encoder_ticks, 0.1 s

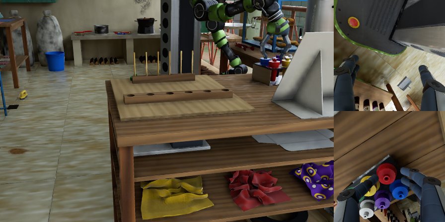R joints -1 41 65 23 -76 138, 748 -179 926, 0 -6 -100, -74 -67 4, 48, tips 0 -32 145, 12 32 147, -12 33 147. L joints 21 -19 60 0 -105 0, 37 206 525, -38 -14 -91, -86 -31 41, 126, tips 0 75 145, 12 -74 147, -12 -74 146. Torso joints 608. Base. Camera 1647 -1392 1179, -76 55 -33, 59 81 1
2041,2517,2790,2314,1179,3616,48,0,-32,145,12,32,147,-12,33,147,2283,1830,2734,2043,854,2044,126,0,75,145,12,-74,147,-12,-74,146,608,0,0,2048

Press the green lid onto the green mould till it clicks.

2072,2524,2832,2271,1083,3463,56,0,-36,145,12,36,147,-12,36,147,2283,1830,2734,2043,854,2043,126,0,75,145,12,-74,147,-12,-74,146,608,0,0,2048
